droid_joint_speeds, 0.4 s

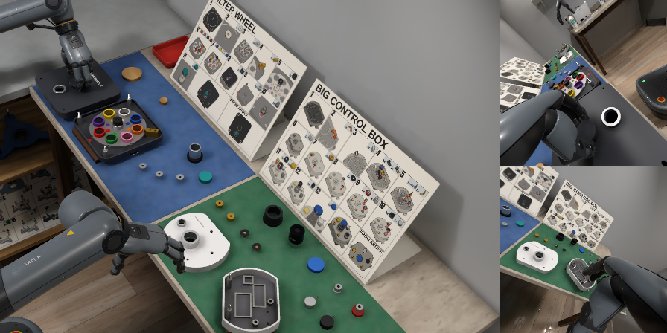R joints 74 121 -61 120 -78 59 -156, 465 -317 1073, 0 0 -100, 100 0 0, 96, tips 17 -13 122, 29 106 123, 6 107 125, -18 107 121. L joints 2 77 13 94 112 -90 -66, 462 470 918, 0 0 -100, -30 95 0, 34, tips 17 -22 123, 26 -73 125, 6 -72 124, -14 -42 56. Torso joints 580. Base. Camera 291 -1117 2180, 30 64 -71, 93 -35 8

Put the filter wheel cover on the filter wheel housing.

[0.00, 0.00, 0.00, 0.00, 0.00, 0.00, 0.00, 0.00, 0.000, 0.000, 0.000, 0.000, 0.000, 0.000, 0.000, 0.000, 0.000, 0.000, 0.000, 0.000, 0.00, 0.01, 0.02, 0.01, 0.01, -0.01, 0.01, 0.80, 0.000, 0.000, 0.000, 0.000, 0.000, 0.000, 0.000, 0.000, 0.000, 0.000, 0.000, 0.000, 0.000, 0.000, 0.000, 0.000]
